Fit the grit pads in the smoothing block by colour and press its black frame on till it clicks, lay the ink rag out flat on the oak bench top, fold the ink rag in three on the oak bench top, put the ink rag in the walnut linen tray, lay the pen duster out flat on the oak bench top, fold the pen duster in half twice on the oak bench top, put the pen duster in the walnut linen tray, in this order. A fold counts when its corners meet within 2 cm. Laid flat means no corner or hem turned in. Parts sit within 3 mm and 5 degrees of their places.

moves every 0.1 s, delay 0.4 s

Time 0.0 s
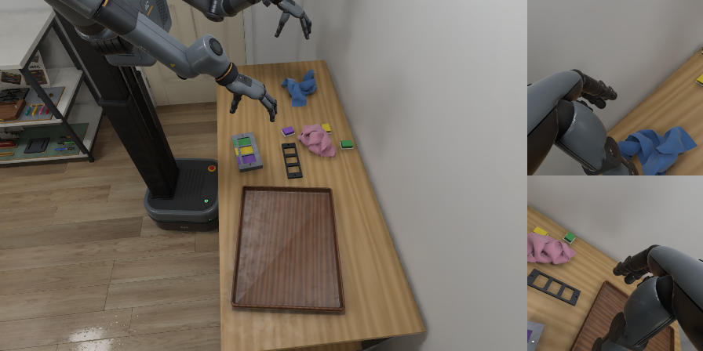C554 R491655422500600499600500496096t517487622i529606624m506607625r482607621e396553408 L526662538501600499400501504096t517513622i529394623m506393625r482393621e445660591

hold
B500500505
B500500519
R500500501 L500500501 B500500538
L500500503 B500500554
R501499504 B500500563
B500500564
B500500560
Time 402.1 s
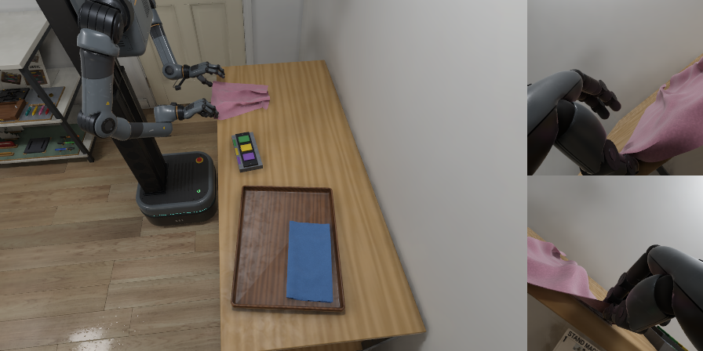C554 R444733503576564507563424514000t516540624i524550625m506546624r486543556e365671428 L442731561577564507436577502062t517493624i527414625m506414625r487460567e358666622

hold
L498502500t500497500i500502500m500502500
L496504499t500495500i500505500m500505500
L495504498t500495500
L495504499t500495500i500505500m500505500
L496505499t500496500i500505500m500505500
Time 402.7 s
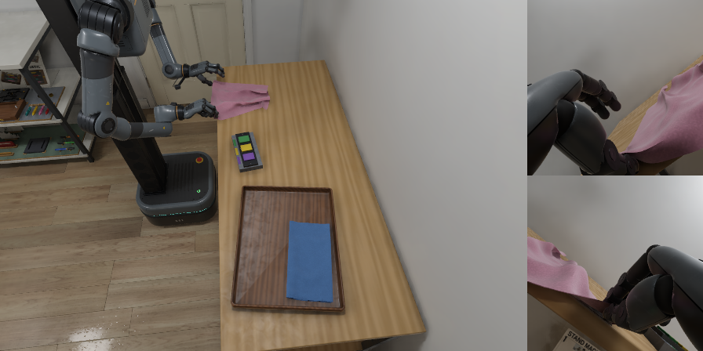C554 R444733503576564507563424514000t516540624i524550625m506546624r486543556e365671428 L442731561577564508436577502062t517493624i527414625m506414625r487460567e358665622

L496505499t500496500i500505500m500505500
L497503499t500496500i500505500m500505500
L498502500t500496500i499505500m500505500
Lt500496500i499505500m500505500
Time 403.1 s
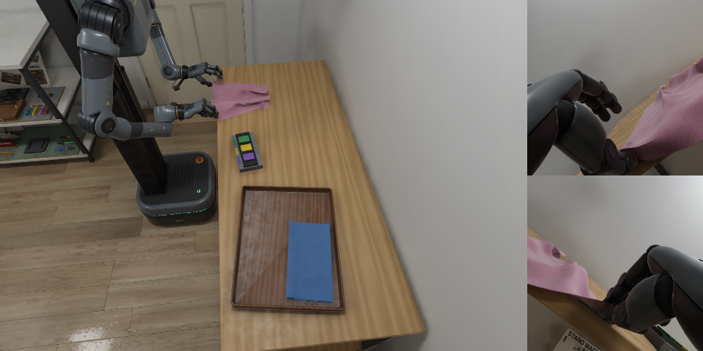C554 R444733503576564507563424514000t516540624i524550625m506546624r486543556e365671428 L440732561577564508436577502052t517488624i527419625m506419625r487460567e358666621

L499501500t500496500i499506500m500505500
Lt500496500i499506500m500505500
Lt500496500i499506500m500506500
Lt500496500i499506500m500506500
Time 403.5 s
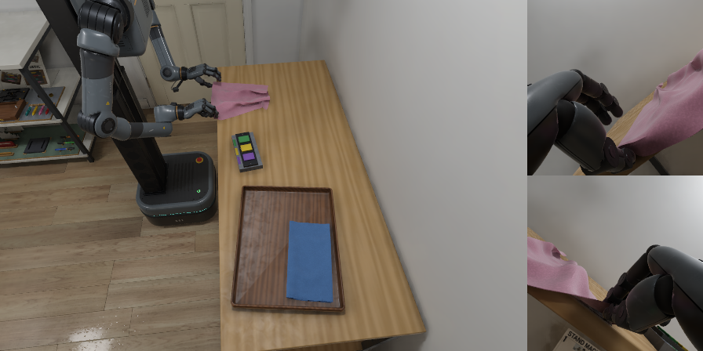C554 R444733503576564507563424514000t516540624i524550625m506546624r486543556e365671428 L439734561577564507436577502041t517483624i526426625m506425625r487460567e357666621

Lt500495500i499506500m500506500
Lt500495500i499506500m500506500
Lt500495500i499506500m500506500
Lt500495500i499506500m500506500
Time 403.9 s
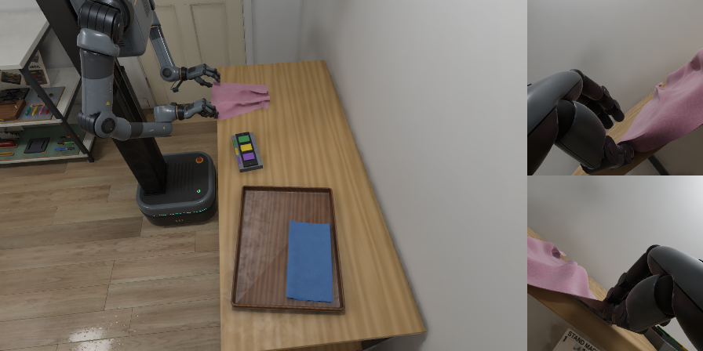C554 R444733503576564507563424514000t516540624i524550625m506546624r486543556e365671428 L438734561577564507436577502030t517479624i525433625m506432625r487460567e357667621

Lt500495500i499507500m500506500
Lt500495500i499507500m500506500
Lt500495500i499507499m500506500
Lt500494500i499506499m500506500
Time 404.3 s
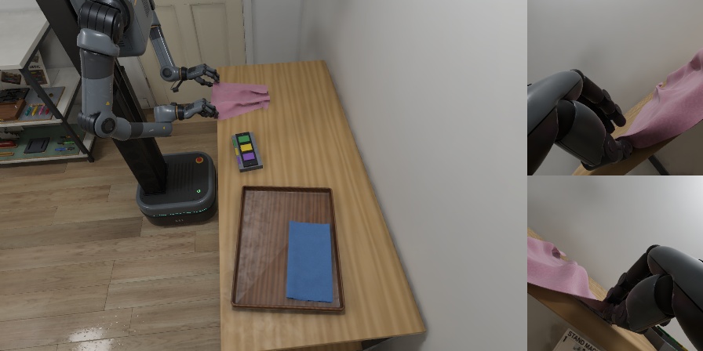C554 R444733503576564507563424514000t516540624i524550625m506546624r486543556e365671428 L438734561577564507436577502017t517473624i525440625m506439625r487460567e357667621

Lt500494500i500504499m500506500
Lt500494500m500504499
Lt500493499
Lt500496499m500502499
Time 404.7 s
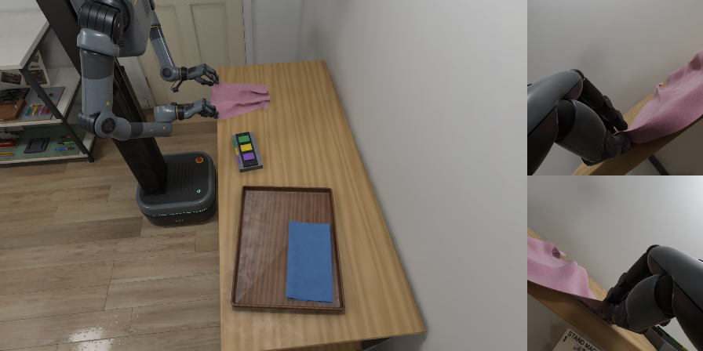C554 R444733503576564507563424514000t516540624i524550625m506546624r486543556e365671428 L439734561577564507436577502003t517467624i524448625m506447625r487460567e357667621

Lt501486495i499508497m500507496r500500499
Lt503475490i499514494m500512493r500500497
R500499500 L500499500t504466484i498519492m500516490
R500498500 Lr500500497
R501497500 L501497500r500500497
R501495500500500501500 L502495500500500501500r500500497
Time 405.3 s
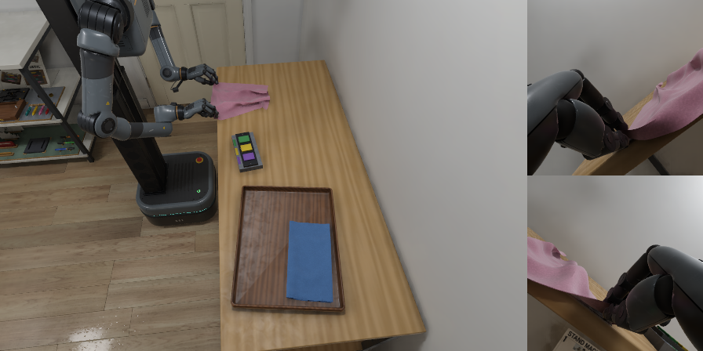C554 R444733503576564507563424514000t516540624i524550625m506546624r486543556e365671428 L439734561577564507436577502000t517464624i524449625m506451625r487460566e357667621

R502492500 L502492499r500500497
R503489500500500502500 L503489499500500501500r500500497
R505485500500500502500 L505487499500500502500
R507483501500500502500 L508484499500500503500r500499498
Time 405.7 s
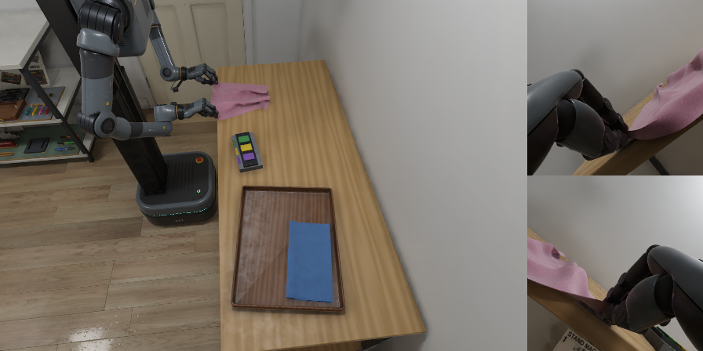C554 R445733503576564507563424514000t516540624i524550625m506545624r486543556e365671427 L439733560577564508436577502000t516463624i524451625m506452625r487460563e357666621

R510481501500500503500 L511482500500500503500
R514479501500500504500 L515480501499500503500r500499499
R518477502499500504500 L519478502499500504500r500499499
R520476503499500504500 L522478503500500504500r500499499
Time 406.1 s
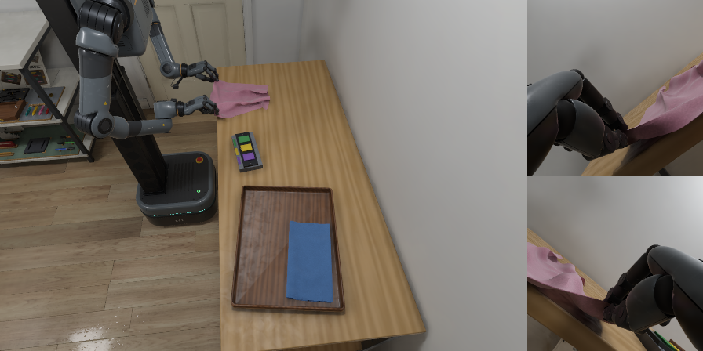C554 R446728503575566507565425515000t516540624i524550625m506545624r486543556e364669425 L440729560575565507434575501000t516463624i524451625m506452625r487460559e357665623

R522475503500500504500 L523477503500500504500r500499499
R523475502500500504500 L523476503499500504500e508494507
R522475502500500504500 L522476502499500505500
R522474502500500505500 L523476502500500505500
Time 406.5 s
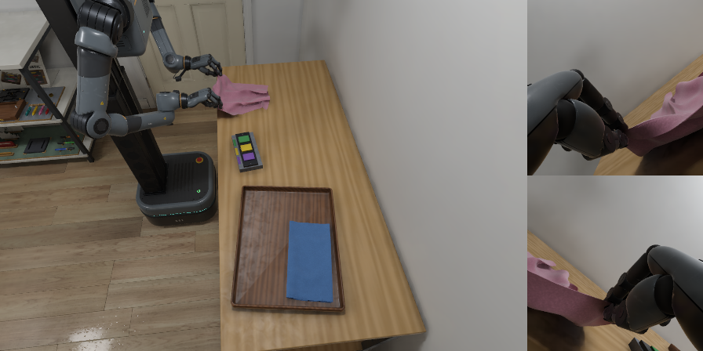C554 R452719504571570507569429515000t516540624i524550625m506545624r486543556e363668424 L446721561572570507430572501000t516463624i524450625m506452625r487458557e357662626

R523474501499500505500 L523476502500500505500
R523475501499500504500 L524476502500500504500
R524475502500500504500t505531485 L524477502500500504500e515499503
R525476503500500504500 L524478502499500505500
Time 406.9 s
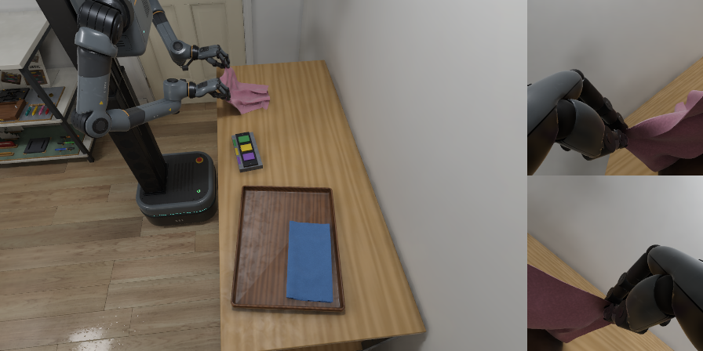C554 R461709505566575507573434515000t516540624i524550625m506545624r486543556e362669426 L456711562567574506425567500000t516463624i524450625m506452625r486458557e360659629

R525476502499501505500 L525478502499500505500
R525477502499501505500 L524478502500500504500
R525477503499500505500 L524478503500499504500
R525477502499500505500 L525479503500499505500e525497502
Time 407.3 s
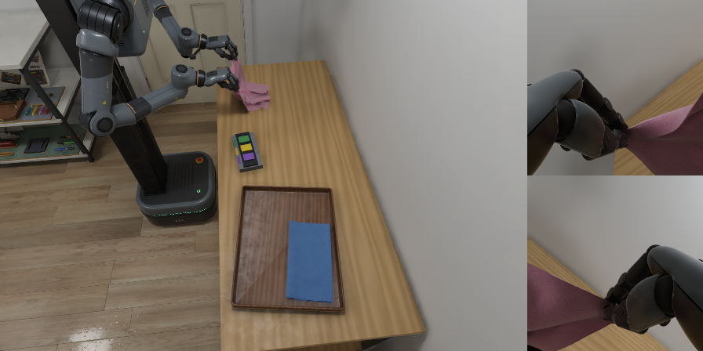C554 R471698506560579506578439516000t516540624i524550625m506546624r486543556e364673431 L466701563561579506421561500000t516463624i524450625m506452625r486458557e365659630

R525478502500500505500 L526479502500500505500
R525478503500500504500 L526478502500500505500
R526477503499500504500 L526478502499500504500
R526477502499500505500 L525478502499500504500
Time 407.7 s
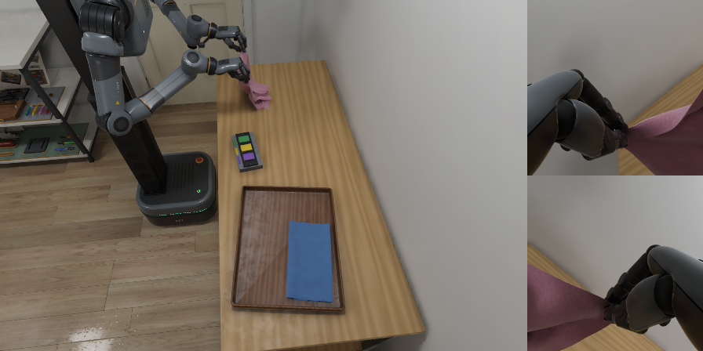C554 R482688507554584505582446516000t516540624i524550625m506546624r486543556e376677436 L476692564555583505417555499000t516463624i524450625m506452625r486458557e373658631

R526478501500500505500e540498509 L526478502500500505500
R527480502500500505500 L526479502500500505500e530489500
R528481502499500505500 L527480503500500504500
R527481502499500504500 L527481503500500504500
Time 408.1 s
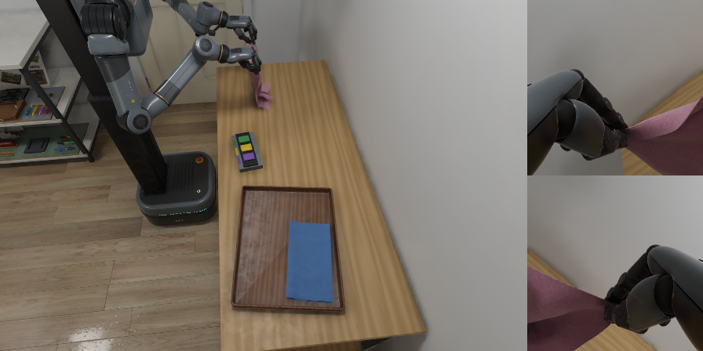C554 R493679509549587505586451517000t516540624i524550625m506546624r486543556e391679440 L487683565549587504413549499000t516463624i524450625m506452625r486458557e384657631

R526482502500500504500 L527483503499500505500
R525484503500500504500 L526485503499500504500
R524486502500500504500 L523486502499500504500
R522488502500501503500 L521488502500500503500
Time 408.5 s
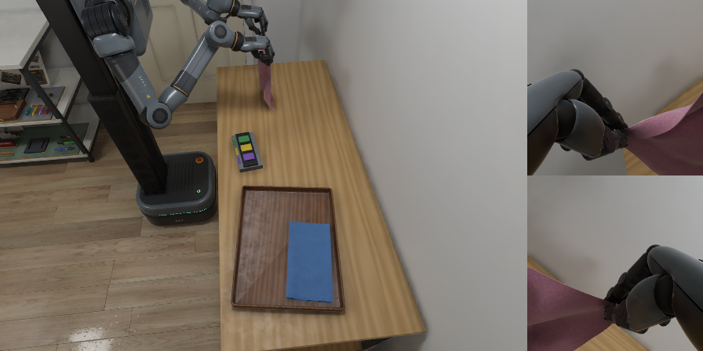C554 R504670509542591504589459518000t516540623i524550625m506546624r486543556e408678445 L498674567543590504410543499000t516463624i524450625m506452625r486458557e396653631

R519490502500500503500 L518490502500500502500
R516492501500500502500 L515492501500500502500
R513493501500500501500 L512493501500500502500
R510495501499500501500 L510495501
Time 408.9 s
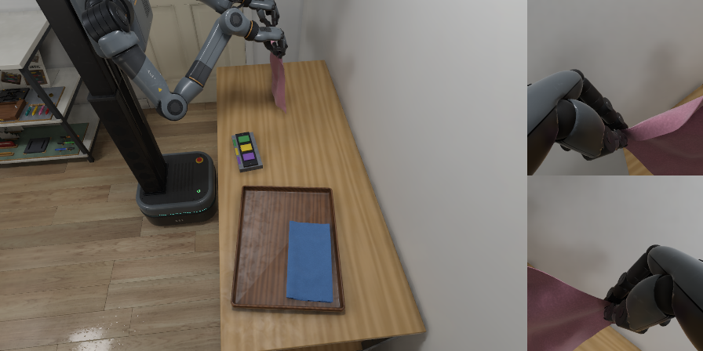C554 R515664511536593503592464518000t516540623i524551625m506546624r486543556e421674450 L509668568536593503407536499000t516463624i524450625m506452625r486458557e407649629

R507496501 L507497501500500501500
R504497501 L504498501
hold
L500499499
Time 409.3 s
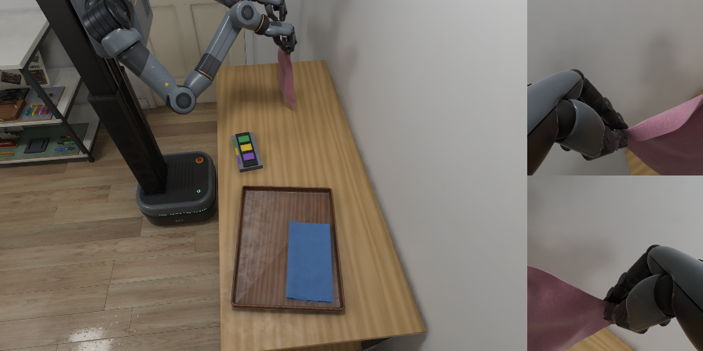C554 R522660512532595503593468518000t516541623i524551625m506546624r486543556e428670453 L516664569533594503406533499000t516463624i524450625m506452625r486458557e413647627

R500500500500500501500
L500500500
hold
hold
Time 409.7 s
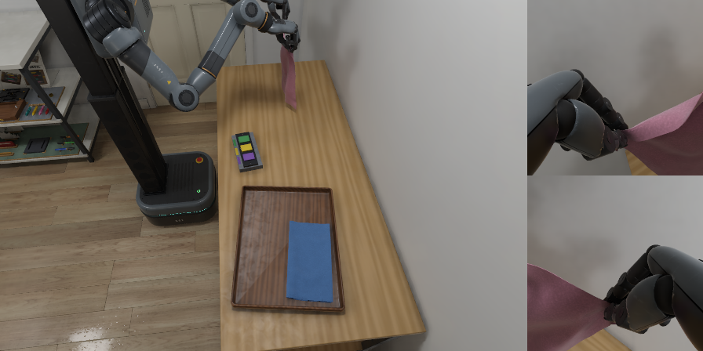C554 R524659512532595502593469518000t516541623i524551625m506546624r486543556e430669454 L518663569532595503405532499000t516463624i524450625m506452625r486458557e414646626

R499499500
hold
hold
hold
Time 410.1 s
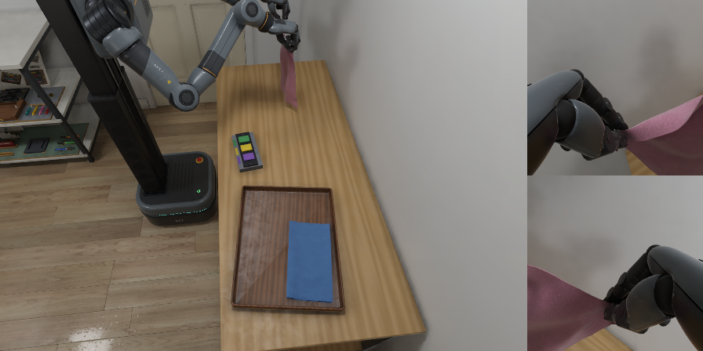C554 R525659512531595502593469518000t516541623i524551625m506546624r486543556e431668455 L518663569532595503405532499000t516462624i524450625m506452625r486458557e415646626

hold
hold
hold
hold
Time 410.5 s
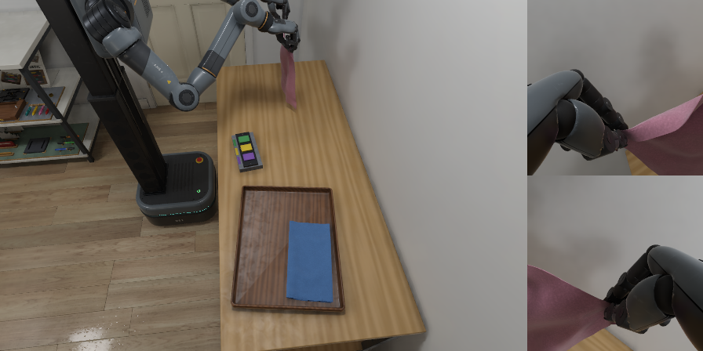C554 R524659512531595502593469518000t516541623i524551625m506546624r486543556e431668454 L518663569532595503405532499000t516462624i524450625m506452625r486458557e414646626

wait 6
R500500500
R501500500 L501500500
R503501500 L504501500e503497500
R506501500 L506502501
R509502500 L509503502
R511503500 L512504502
R513504500 L514505502
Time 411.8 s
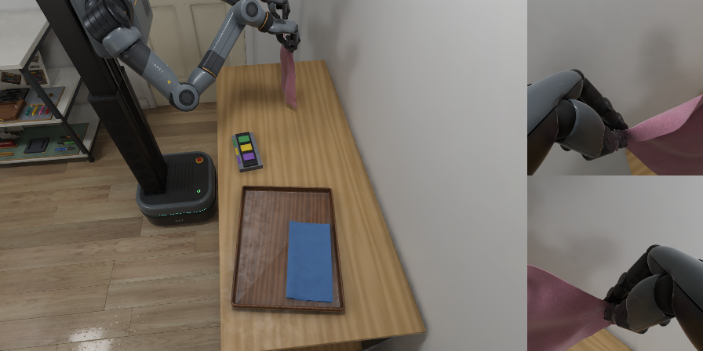C554 R525659512531595502593469518000t516541623i524551625m506546624r486543556e431668455 L518663569532595503405532499000t516462624i524450625m506452625r486458557e415646626

R514503500 L514504502
R513503500 L513504502
R511503499 L512503502
R509502499 L509503502
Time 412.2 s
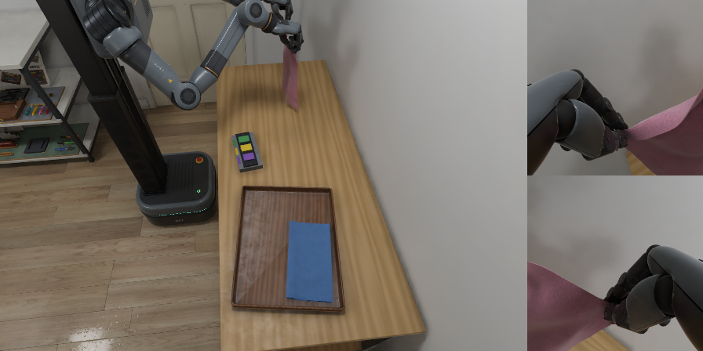C554 R528660512531595502593469518000t516541623i524551625m506546624r486543556e432667455 L522665570532595503405532499000t516462624i524450625m506452625r486458557e416645625

R507501500 L507502501
L504501500
R501500500 L502501500
hold
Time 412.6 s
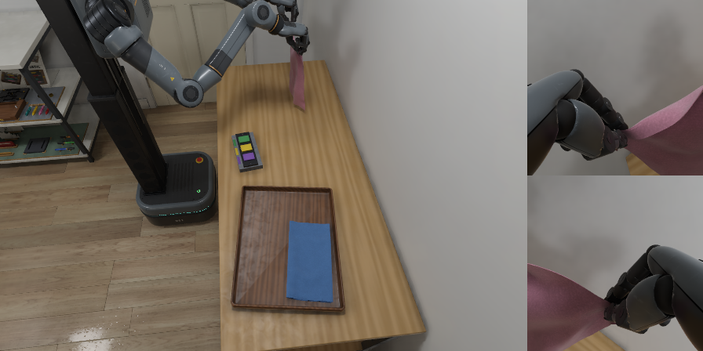C554 R534662512530595502594470518000t516541623i524551625m506546624r486543556e435666456 L528666571532595503405532499000t516462624i524450625m506452625r486458557e419645623

hold
hold
hold
hold
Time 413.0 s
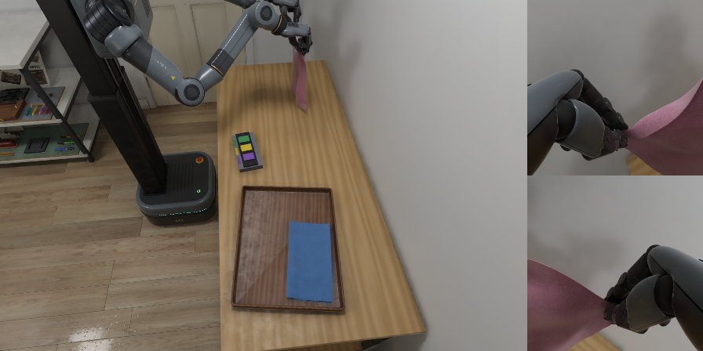C554 R536662512531595502593469518000t516541623i524551625m506546624r486543556e436665457 L530667571532595503405532499000t516462624i524450625m506452625r486458557e420645622

R500500500
hold
hold
hold
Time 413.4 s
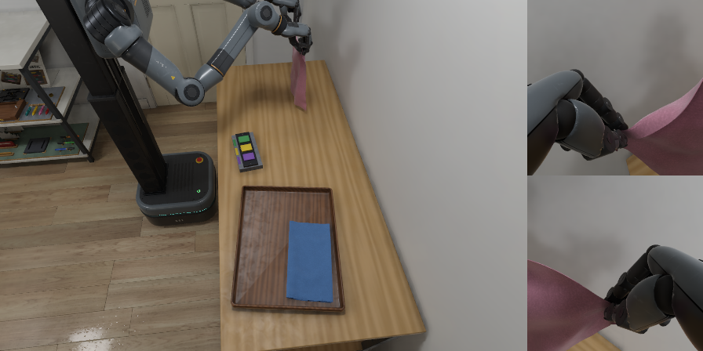C554 R536662512531595502593469518000t516541623i524551625m506546624r486543556e436665457 L530667571532595503405532499000t516462624i524450625m506452625r486458557e420645622

hold
hold
hold
hold
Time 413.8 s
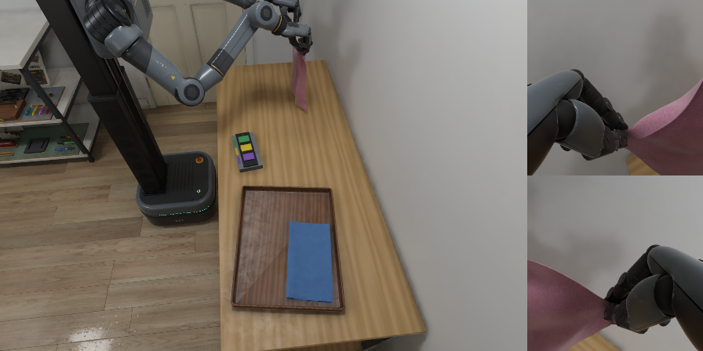C554 R536662512531595502593469518000t516541623i524551625m506546624r486543556e436665457 L530667571532595503405532499000t516462624i524450625m506452625r486458557e420645622

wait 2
R499501500 L499500500
R496502499 L496501500
R494502499500500499500 L494502500
R491504499 L491503499500499499500
R487505499500500498500e490506493 L487505499
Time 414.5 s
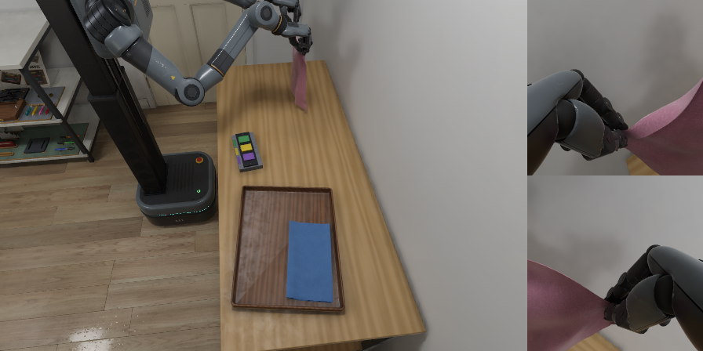C554 R536662512531595502593469518000t516541623i524551625m506546624r486543556e436665457 L530667571532595503405532499000t516462624i524450625m506452625r486458557e420645622

R483507499 L484507498500500498500
R481508499501500498500 L483507498
R480509498501500498500 L481508498500500498500
R480509498500500498500 L480508498500500498500e485505508
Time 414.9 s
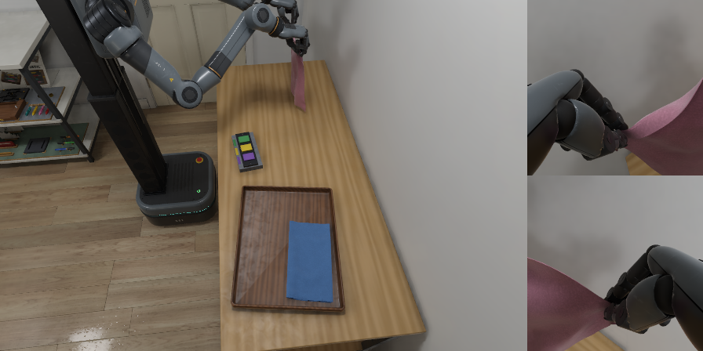C554 R533664512532595502593468518000t516541623i524551625m506546624r486543556e434667456 L527669571533594503406533498000t516462624i524450625m506452625r486458557e419646622

R480510498500500498500 L481510498500500498500
R480511498500500498500 L481510499501500498500
R480512499500500498500 L482511498501500498500
R480513499500500498500 L482512498500500497500
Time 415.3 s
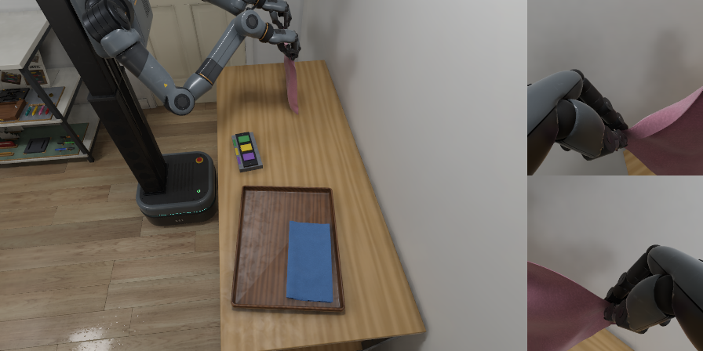C554 R525667511535594503592465518000t516541623i524551625m506546624r486543556e426671452 L520672570536593503407536498000t516463624i524450625m506452625r486458557e413649625

R481513499500500498500 L482512499
R481514499500500498500 L482513499500500498500
R482514499500500498500 L483513498501500498500
R482514498501500498500 L483513497500500498500
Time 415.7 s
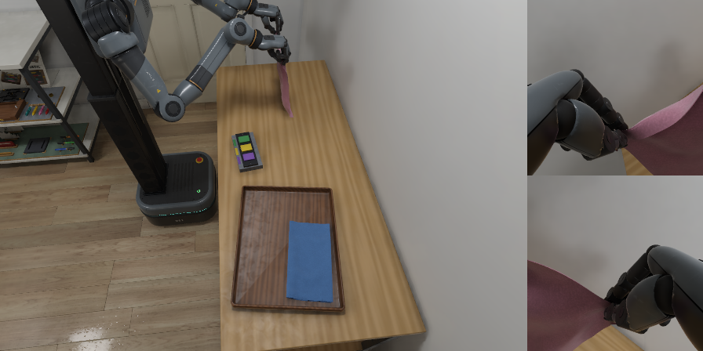C554 R516672510538592503591462518000t516540623i524551625m506546624r486543556e418675449 L512676569539592504408539498000t516463624i524450625m506452625r486458557e406652627

R482514498501500498500e477503491 L483513498500500498500e484504503
R483515498500500497500 L483514498500500498500
R483515498 L483514498500500498500
R482516498500500498500 L483515498500500497500
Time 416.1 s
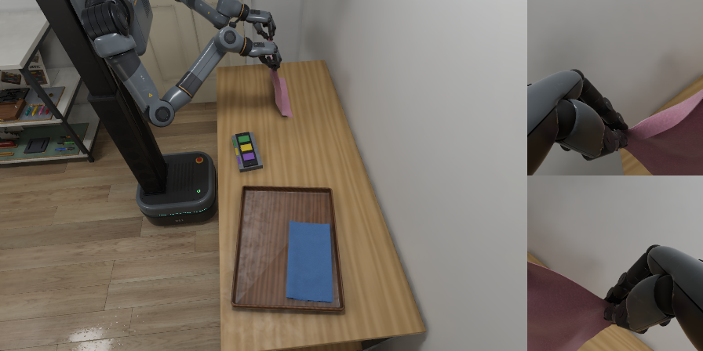C554 R508678510541591504589459517000t516540623i524551625m506546624r486543556e408678446 L504682568542591504409542499000t516463624i524450625m506452625r486458557e398656628

R483515497500500498500 L484515499
R483516498500500498500 L484515499501500498500
R483516498501500497500 L484514498501500497500
R483516498 L484515498
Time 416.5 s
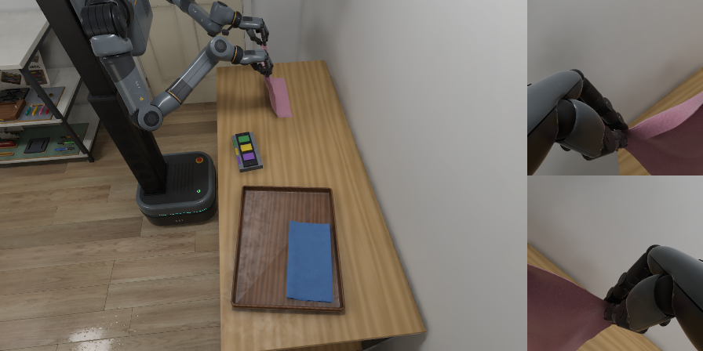C554 R501684509544590504588456517000t516540623i524551625m506545624r486543556e398680443 L497687567545589504411545498000t516463624i524450625m506452625r486458557e391658629

R483516499500500498500 L485515499500500498500e486502501
R483515499500500497500 L485515499500500498500
R483516499 L484515499500500498500
R483516499500500498500e480496496 L484515498500500498500
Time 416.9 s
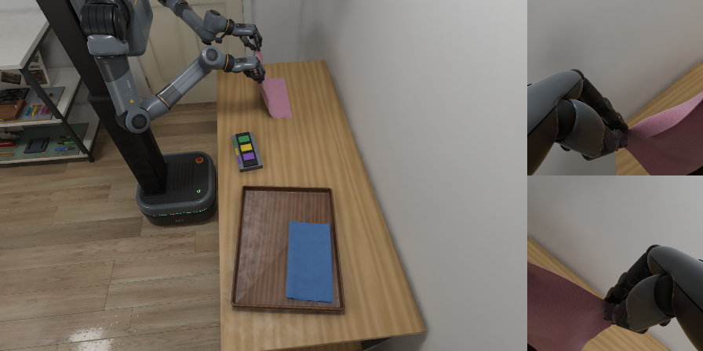C554 R494691507548588505586452517000t516540623i524550625m506545624r486543556e387680441 L490694566549587505413549499000t516463624i524450625m506452625r486458557e384661628

R483516498500500497500 L484515498500501497500
R483516498 L485516498
R483516498501500498500 L485516499500500498500
R484515499501500497500 L485515499500500497500
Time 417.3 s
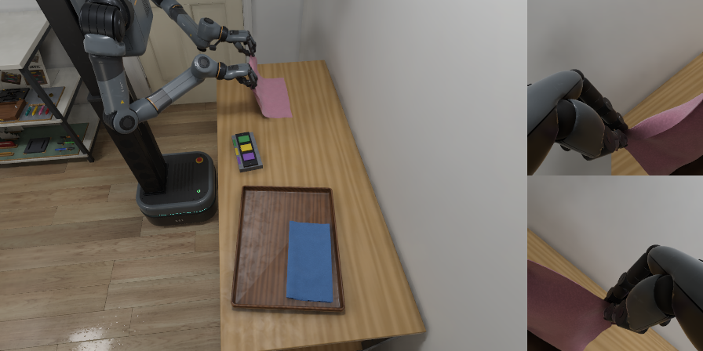C554 R486698507550586505585450517000t516540623i524550625m506545624r486543556e377679440 L484700566551586505414551499000t516463624i524450625m506452625r486458557e377662628

R484516498 L484514499
R484517498500500498500 L484514498500500498500e491500499
R484517498500500497500 L485515498500500498500
R484516499 L485516499500500498500
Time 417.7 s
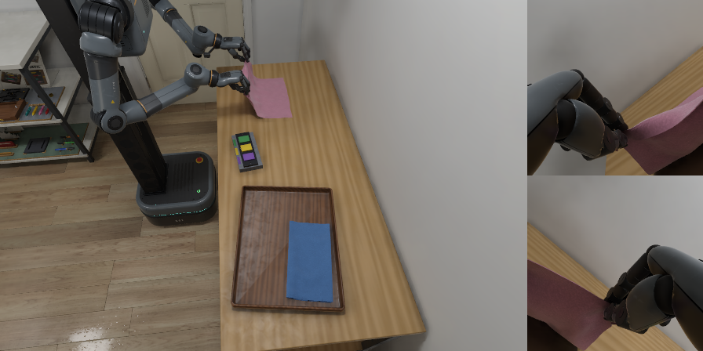C554 R479704506554584505583446516000t516540623i524550625m506545624r486543556e368677439 L477707565554584505416555499000t516463624i524450625m506452625r486458557e371663627

R484517498501499498500 L484515499500500498500
R484517498501499498500 L484516499500500498500
R484517498500500498500 L485516498501500497500
R485516498500500498500 L486516498
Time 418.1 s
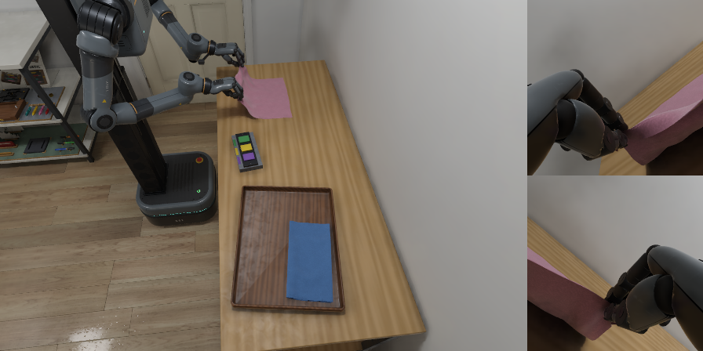C554 R472711505557582505581443516000t516540623i524550625m506545624r486543556e361675439 L471713564557582505418557500000t516463624i524450625m506452625r486458557e366663626

R485517498500500497500 L485516499500500498500
R485517498 L485515499500500498500
R485516498501500498500 L485515498500500498500
R486514499501500498500 L486514498500500498500
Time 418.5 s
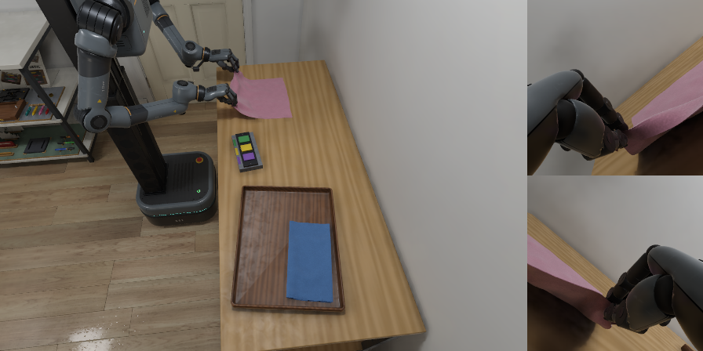C554 R465718504559580506579441516000t516540623i524550625m506545623r486543556e358673436 L464720563560580506420560500000t516463624i524450625m506452625r486458557e362664625

R488513499500500498500 L488512499500500498500
R489511500 L490510499500500498500
R491508500500500499500 L493508499
R494506499 L495506500
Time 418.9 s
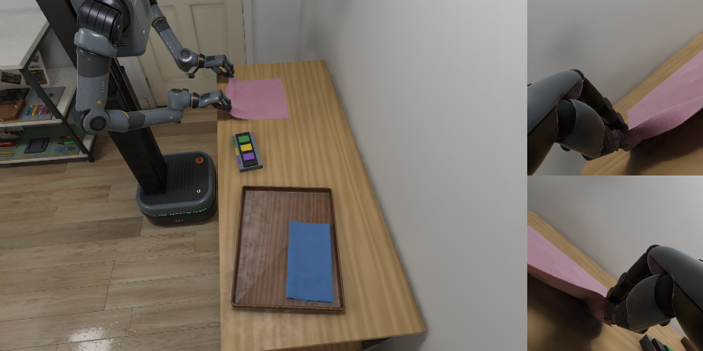C554 R459725503562578506577438516000t516540623i524550625m506545623r486543556e358671432 L458726563563578506422563500000t516463624i524450625m506452625r486458557e360665623

R497503499
R499501500 L499502500
hold
hold
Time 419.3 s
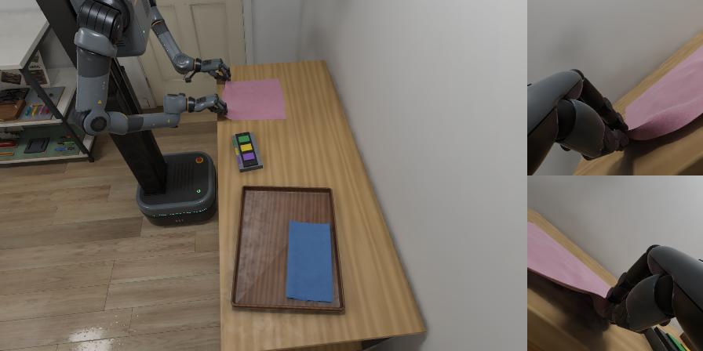C554 R454729503564577506575436516000t516540623i524550625m506545623r486543556e359671430 L454730562564576506424565500000t516463624i524450625m506452625r486458557e359665622

hold
R499498500500500499500t504526488i499485494m500491494r500499501 L500497500500500499500t504472487i499514493m500512492r500500501
R499496500t502508496i500501499m500507499r500498504 L499496500t502490495i500498499m500496498r500501504
R498495499t501485500i502519501m500523502r500498506 L497495500t501512499i502481501m500480500r500500507
R497495499t500476500i502522500m500528502r500497507 L496495499t500520500i502478500m500475501r500502508
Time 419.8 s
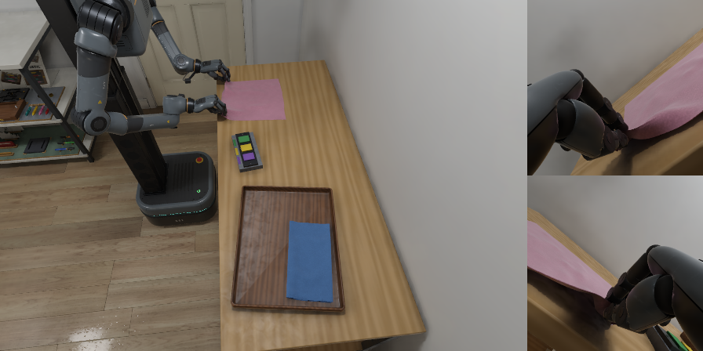C554 R454730503564577506575436516000t516540623i524550625m506545623r486543556e359670430 L453731562564576506424564500000t516463624i524450625m506452625r486458557e358666622

R496496500t500473501i502520499m500523501r500499507 L495496499t500523502i502481500m500480501r500501506
R495497500t500486500i501512499m500512500 L494497499t500513501i501488499m500489500
R494498500t500497500i500505500 L492498499t500504500i500495500e499497503
R492499499i500501500m500501500 L490499500i500498500
